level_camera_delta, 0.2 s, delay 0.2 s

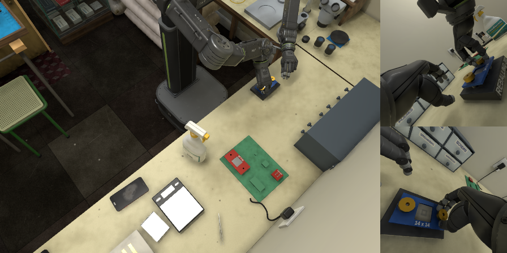R 336 1039 695, 0 100 0, 35 1 -94, 17, tips 2 22 103, 22 48 104, 3 56 105, -9 36 47, -19 35 43. L 440 1025 751, -5 71 -70, 5 71 71, 38, tips 13 -14 105, 20 -65 105, 5 -64 105, -8 -34 55, -18 -33 50. Base. Camera 1903, 0 90 43, 100 0 0

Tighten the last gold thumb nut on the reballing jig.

R499500499500500500530t510486501i499522500m501513500r500498505l500499503 L499500500500500500501t501500500i499500500r500500500l500500499 B500500500
